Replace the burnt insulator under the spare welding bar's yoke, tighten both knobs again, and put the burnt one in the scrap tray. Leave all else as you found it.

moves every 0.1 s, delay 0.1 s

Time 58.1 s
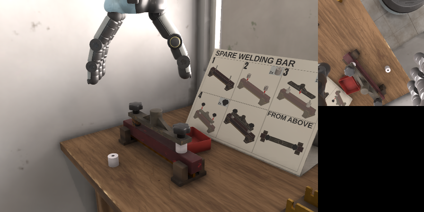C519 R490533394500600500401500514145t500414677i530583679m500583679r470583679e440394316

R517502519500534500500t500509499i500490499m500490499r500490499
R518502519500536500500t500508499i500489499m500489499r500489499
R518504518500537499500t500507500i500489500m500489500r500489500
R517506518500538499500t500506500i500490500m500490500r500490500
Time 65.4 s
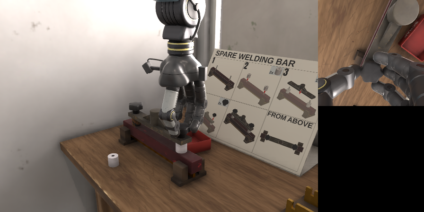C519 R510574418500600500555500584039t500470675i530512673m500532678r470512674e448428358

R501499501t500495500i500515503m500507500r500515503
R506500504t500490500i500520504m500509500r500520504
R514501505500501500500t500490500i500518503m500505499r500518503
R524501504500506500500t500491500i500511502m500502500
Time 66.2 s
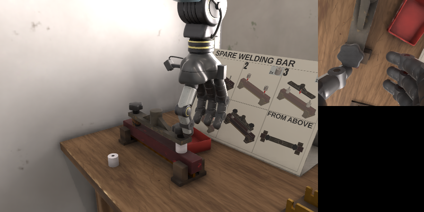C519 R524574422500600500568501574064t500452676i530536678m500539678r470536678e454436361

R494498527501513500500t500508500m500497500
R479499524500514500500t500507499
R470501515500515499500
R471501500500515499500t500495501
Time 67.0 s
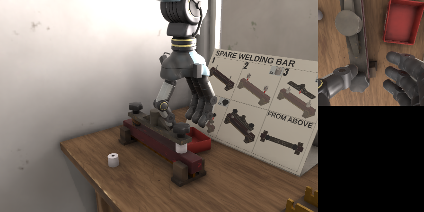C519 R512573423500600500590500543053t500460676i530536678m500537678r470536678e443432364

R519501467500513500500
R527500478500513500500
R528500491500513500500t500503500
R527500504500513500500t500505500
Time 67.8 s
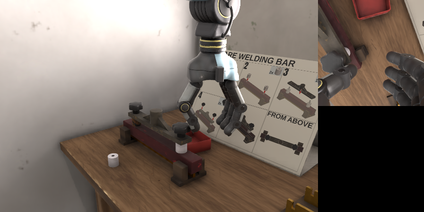C519 R527573421500600500600500508047t500466675i530536678m500537678r470536678e449438366

R475500518500514500500t500496501
R472500503500514499500t500492502
R471500489500513499500t500491502
R477499475500513500500t500491501
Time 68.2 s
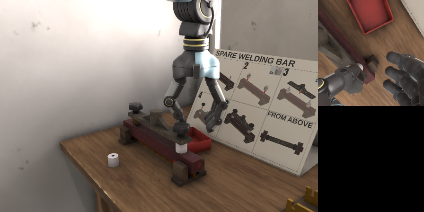C519 R516573424500600500599500489050t500464676i530536678m500537678r470536678e440436368

R485500466500513500500t500493501
R497500465500513500500
R507499469500513500500
R518499478499513500500t500502500
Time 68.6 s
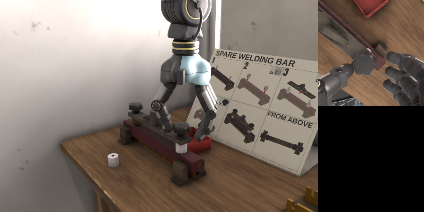C519 R514573411500600501595500470059t500454677i530536678m500537678r470536678e437429365

R524501487499513500500t500505499
R526502501500513500500t500506499
R527501513500514499500t500510499
R523500528501516499500t500513499
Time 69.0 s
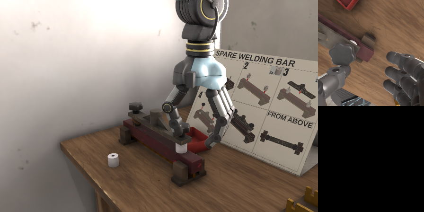C519 R520573405499600499591501458062t500452676i530536678m500537678r470536678e441431365

R510500539501518499500t500508499
R489503529499517499500
R477500519500515499500t500497501
R471500508500514500500t500494501e473497509
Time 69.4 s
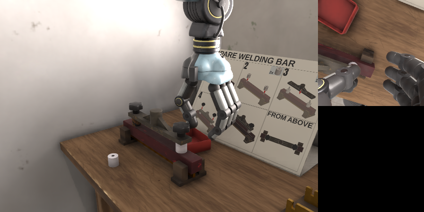C519 R522573419500600500578500438045t500468674i530536678m500537678r470536678e439438371

R468500496500513500500t500492502
R469500482500513500500t500492501
R476499471500513499500t500495501
R489500468499513500500
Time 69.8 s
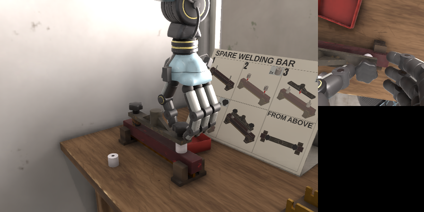C519 R511573415500600501566500425055t500458676i530536678m500537678r470536678e431435372

R500500471499512500500
R513500476499513500500t500503500
R522499483500513500500t500505499
R529499496500514500500t500508499
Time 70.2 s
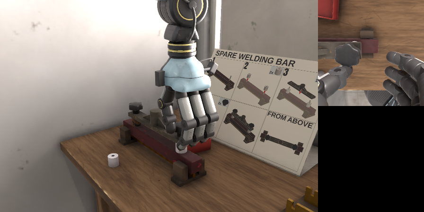C519 R511573403500600500552500414060t500453677i530536678m500537678r470536678e429430369

R534499509500516499500t500509499
R536499522500519497500t500510499
R501504503500499501500t500499500i500503500m500502500r500503500 B500500500
Rt500492501
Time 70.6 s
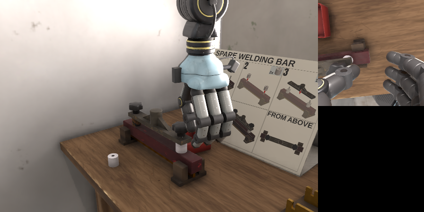C519 R521572406499600500541500409045t500468674i530536678m500537678r470536678e433434370

R475500493t500486502
R494500505t500488501
R502503503t500494501m500501500
R502500499500501499500t500494501
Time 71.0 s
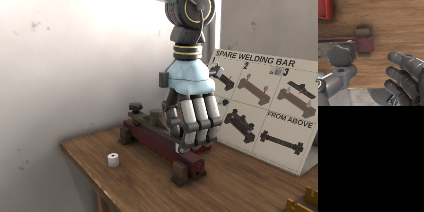C519 R511574402496600499550501414055t500461675i530539678m500538678r470539678e431431369

R500501497500503497500t500494501
R495501499500504496500
R487499506500507497500
R481498517499510499500
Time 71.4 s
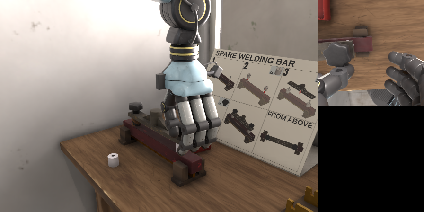C519 R510574402500600500547500412059t500456676i530539678m500539678r470539678e429430369

R484499523499511500500t500502500
R491500526500510500500t500503500
R501501526500510500500
R509502523500510500500
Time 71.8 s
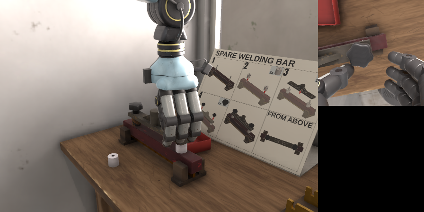C519 R504573412500600499533499406059t500457676i530539678m500539678r470539678e422433373

R517502517500510500500
R519501510500509500500
R513500504
hold
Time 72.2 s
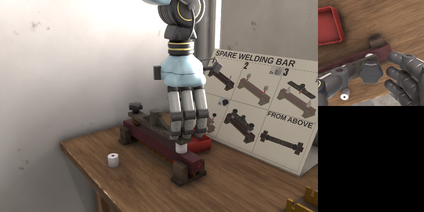C519 R511574418500600498519498402058t500458676i530539678m500539678r470539678e424441377

R499499500501500500500
hold
R500500500501499500500t500503500i500498500m500497500r500497500
R499499500501497500500t500506500i500494500m500494500r500494500
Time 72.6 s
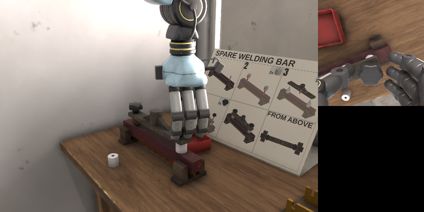C519 R511574418500600499519499402058t500458676i530539678m500539678r470539678e425440377

R497498500501496500500t500509500i500491500m500491500r500491500
R496497500500496500500t500511500i500489500m500489500r500489500
R496497500t500502500i500500501m500499500r500499500
Rt500506498i500498499m500497499r500497499
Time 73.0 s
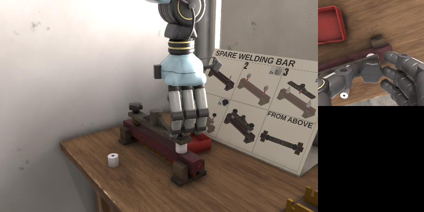C519 R510573418500600500525500403039t500467676i530529678m500530679r470529678e424438376

R498499501500494500500t500509497i500497499m500495498r500496499
R499500501500476500500t500514496i500492498m500491498r500492498
R499500501500460500500i500494499
R500499500500453500500t500510497i500494499m500489498r500494499
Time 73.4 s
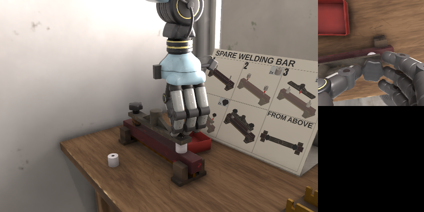C519 R509573419500600500546500411035t500473674i530526677m500531678r470525677e425437375

R500499500500452500500t500510497m500487497
R500499500500451501500i500497499
R501499501500450501500i500498500m500486497r500498500e517491487
R501500501501450501500t500510497i500498500
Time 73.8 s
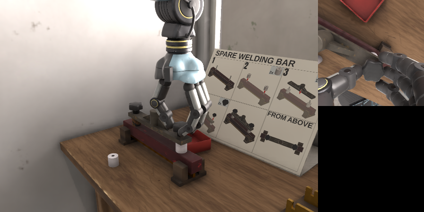C519 R509573418500600499593500462034t500474674i530521676m500532678r470520676e432433369

R500500501501450500500
R501499502501450500500m500485497r500499500
R501499503500450500500
R500499504500450501500
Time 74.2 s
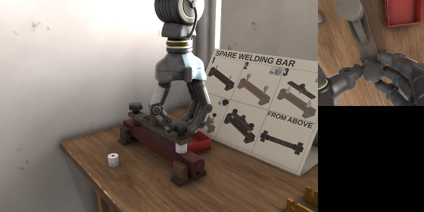C519 R510573418500600500594500534034t500473675i530520676m500531678r470519676e439429364

R500500504500449501500
R499500504501448501500
R499500504501448500500t500513497i500499500m500488497
R499500503500448500500
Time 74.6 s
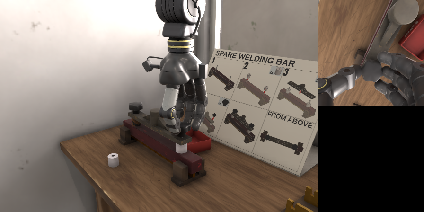C519 R510573418500600500546500589034t500472675i530520676m500529679r470519676e448427357

R498500503500448500500
R497500503501449501500t500514496
R497500503501449501500t500513496i500501500
R497500503501448501500m500489497
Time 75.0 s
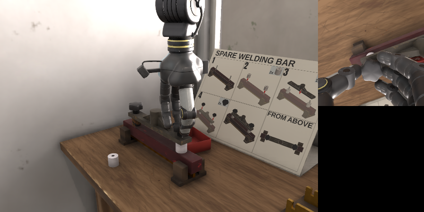C519 R510572418501600500464500593034t500471676i530519676m500529679r470519676e458426349

R496501503501448501500t500512496m500490497
R496501502500448501500r500501500
R496501502500448501500t500513496
R496501502500447501500t500514496m500489497r500499500
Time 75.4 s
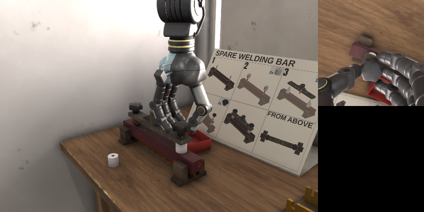C519 R510572418500600500414500551034t500471676i530520676m500529678r470519676e465427344

R497501502500448501500i500499500
R497501502500449501500t500515496
R497501502500450501500
R497500501500450501500t500514496
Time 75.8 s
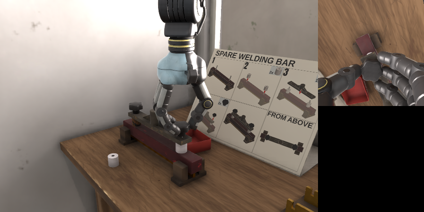C519 R510572418500600499405500469034t500472676i530519676m500529679r470518676e475430337

R497500501500453501500t500512496i500501500r500501500
R497500501501470501500t500511496m500489497
Rt500510497i500502500r500502500
R498501500500499500500
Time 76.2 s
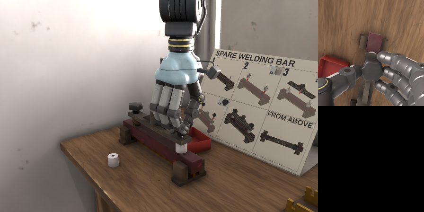C519 R510572419499600500428500430034t500473675i530520676m500531679r470519676e480432333

hold
R500500500500500500500t500511497i500499500m500487497r500499500
hold
Ri500498500m500486496
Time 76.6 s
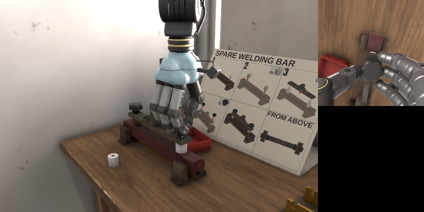C519 R510572419500600500429500430034t500474675i530520676m500531679r470519676e480432333

Rt500511497m500484496r500499500
Rt500509498m500486497
R499500500500501500500t500504499m500494499
R498501500500502500500t500500499i500501500m500501500r500501500
Rt500499500i500502500
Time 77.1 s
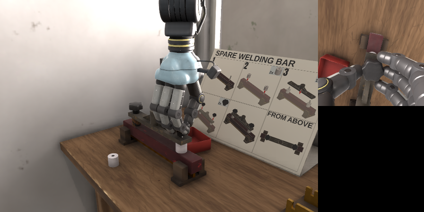C519 R510572419500600500428500430035t500474675i530519676m500531679r470518676e480432333

R498501500500501500500m500501500r500502500
R499501499500501500500t500499500i500502500m500501500r500502500
Rt500498500i500503500m500502500r500503500
R499500499500501500500t500494500i500509501m500505500r500509501
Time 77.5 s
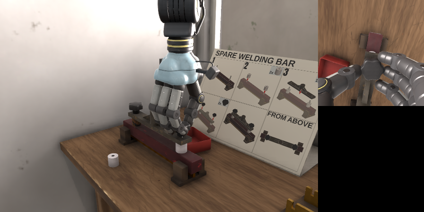C519 R510572419500600500427500432039t500471675i530521676m500533680r470520676e479432333

R499500499500503500500t500489500i500513501m500507499r500514501
R499500500500517500500t500488500i500512502m500504499r500513502
R500500500500536500500t500494500i500508501m500501499r500509501
R499499500500547500500t500499500m500498499
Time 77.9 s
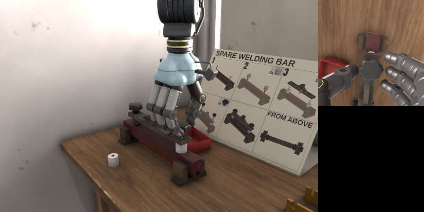C519 R510573419500600500416500445054t500461676i530533678m500538679r470533678e477430335

R500499499500550500500i500502500r500502500
R501500500500550500500
R501500500500551500500
R500499501499551500500
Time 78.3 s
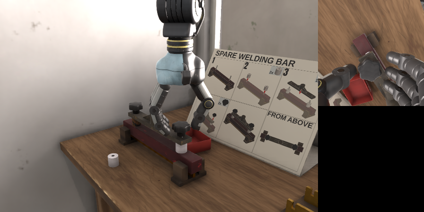C519 R510573419500600500401500516052t500461676i530536678m500537678r470536678e469428341

R499499500499551500500
R499500500500552500500
R499500499500552499500
R499499499500551499500
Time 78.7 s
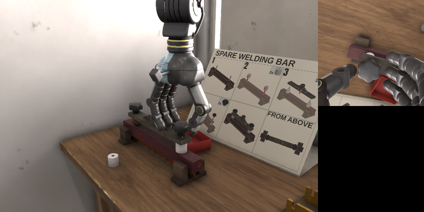C519 R510572419500600500440500580052t500461676i530536678m500537678r470536678e460426347

R499500500500551500500
R500500500500552500500
R500500500500552500500
R499500500500552500500
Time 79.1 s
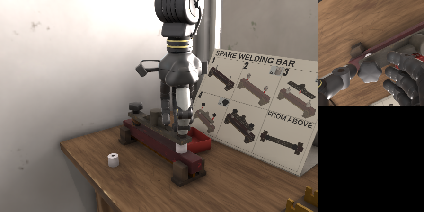C519 R510572419500600500511500599052t500461676i530536678m500537678r470536678e452426354

R500500500500551500500
R501500499500551500500
R500500500500551500500
R499501500500550499500
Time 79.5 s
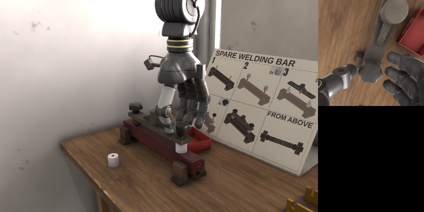C519 R510572418500600500576500564052t500461676i530536678m500537678r470536678e444428360

R500501501500549499500
R500500500500549500500
R500499500500550500500
R500500500500549500500
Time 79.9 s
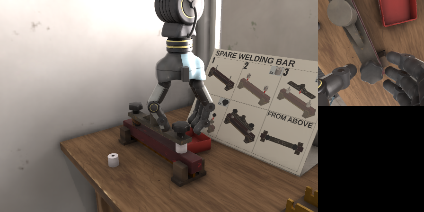C519 R510572419500600500600500506052t500461676i530536678m500537678r470536678e438430365

R499500501500549500500
R500500500499549500500
R500500500499549500500
R499500500500549500500
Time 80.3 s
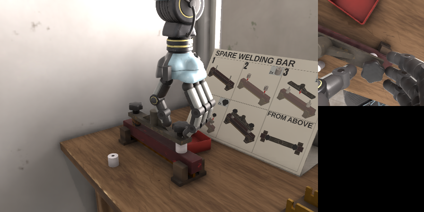C519 R510572419500600500579500438052t500461676i530536678m500537678r470536678e431434371

R500499500500547499500
R500500499500533499500
R500500500500515500500
hold
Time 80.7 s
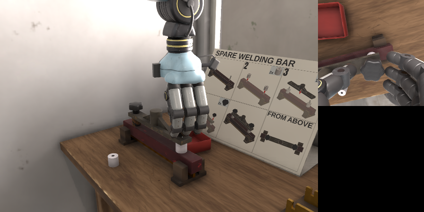C519 R509572419500600500527499404052t500461676i530536678m500537678r470536678e424438375

hold
hold
hold
R500501500500498500500t500502500i500498500m500498500r500498500
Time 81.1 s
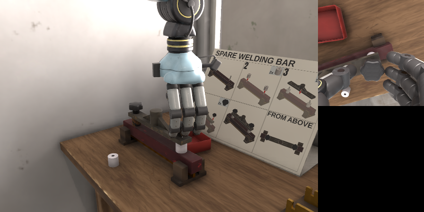C519 R510572419500600500523500403052t500461676i530536678m500537678r470536678e424438376

R501502500500497500500t500505500i500494500m500494500r500494500
R501502499500497500500t500509500i500491500m500491500r500491500
Rt500511500i500490500m500490500r500490500
Rt500503500i500499500m500499500r500499500
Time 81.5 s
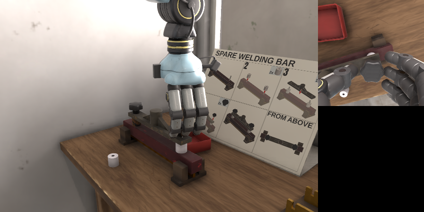C519 R510573418500600499527500404041t500467676i530530678m500531678r470530678e425438375

R500500500500496499500t500504498i500500499m500498499r500500499
R500500499500480500500t500507497i500499499m500496498r500499499e504496496
R500500499500462500500t500508497i500497499r500497499
R501500499501453500500t500509498i500495499m500493498r500495499
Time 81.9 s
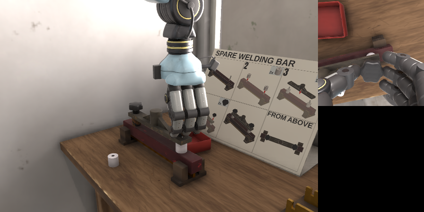C519 R510573418500600499545499411036t500471674i530528677m500530678r470527677e427436374

R501499500501452500500m500492499
R501500500500452500500t500507499
R501500500500451500500i500498500m500490498r500498500
R500500500500450500500t500508498i500498500r500498500
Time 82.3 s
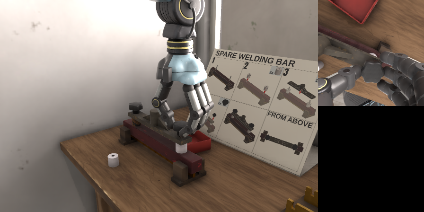C519 R510573418500600500589500454035t500472675i530524676m500530678r470524676e433433369

R500500500500450500500r500498500
R501500501500450500500m500490498
R501500500500451500500t500509498i500499500
R500500500500451501500r500499500
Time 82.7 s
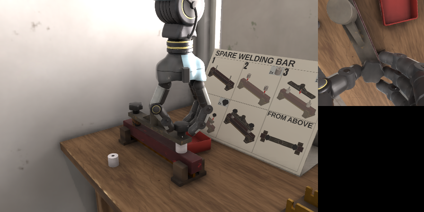C519 R510573418501600500594499534034t500472675i530522676m500530678r470521676e442428361

R500500501500449501500
R500500501500448500500
R500500501500448500500
R500500501500448500500
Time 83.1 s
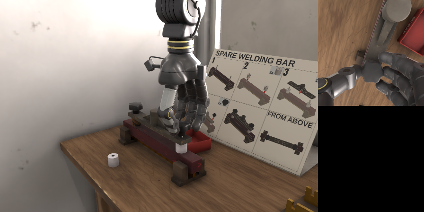C519 R510573418500600500554500584034t500472675i530521676m500530678r470521676e449427357

R500500501501448501500
R499500501501448501500
R499500502501448500500
R499500502500448500500
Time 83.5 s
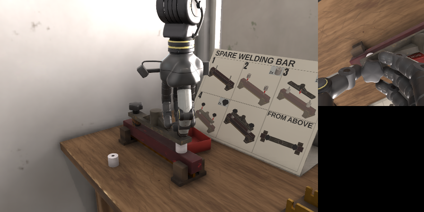C519 R510573418500600500472500596034t500472675i530521676m500530678r470521676e459426348

R499500501500448500500t500510497i500499500m500489497r500499500
R498500501500448501500
R498500501500448501500
R498501501500448501500
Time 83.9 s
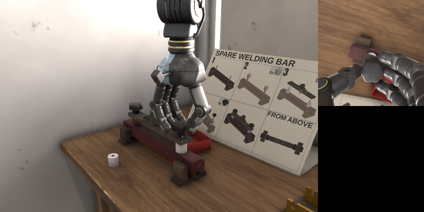C519 R510573418500600500413500550034t500472675i530521676m500530678r470520676e468428342

R498501501500448501500
R498501500500449501500
R498500500501450500500
R498500500501450500500
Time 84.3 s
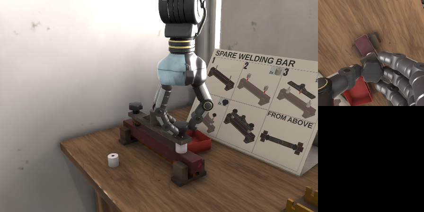C519 R510573418500600500403500477034t500472675i530520676m500530678r470520676e476430336

R498499500500452501500
R499492500499469501500
R500483498
R500482487500504500500
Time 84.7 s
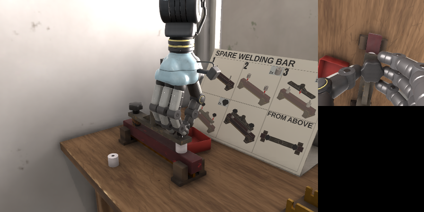C519 R510572418499600499429499430034t500473675i530520676m500530678r470520676e480432332

R501490474500510500500
R502505462500515500500
R502517456500519500500
R500528456500521501500
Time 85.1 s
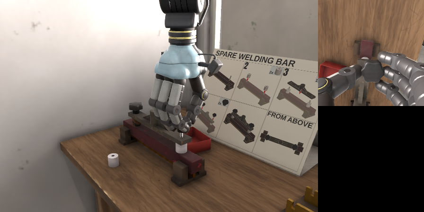C519 R511568409500600500421500438034t500473675i530520676m500531679r470520676e478425326

R501534460500521501500
R501542468500520500500
R500547477499519500500
R499545486499516500500
